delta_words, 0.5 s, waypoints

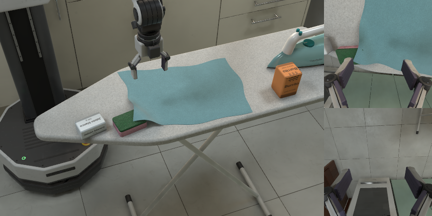R -590 918 732, 0 100 0, 94 0 33, 96. L -41 889 995, -1 100 0, 92 1 40, 88. Camera 1917, 0 73 69, 100 0 0

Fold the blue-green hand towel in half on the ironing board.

R right 1 tipaway 0 L right 75 down 46 away 92 ccw 4 close 7
